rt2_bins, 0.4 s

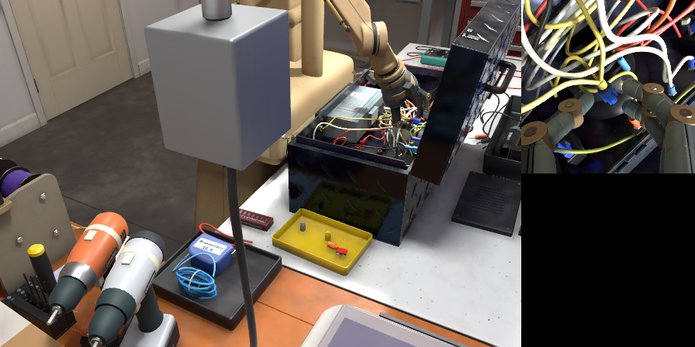R 17 427 145, -42 33 -85, -78 35 52, 22, tips 0 -19 123, 10 18 123, -10 18 123. Camera 991 668 647, -70 -46 -54, -52 85 -5

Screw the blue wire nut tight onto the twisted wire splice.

0 129 129 127 128 183 129 201 128 128 128 128 128 128 128 128 127
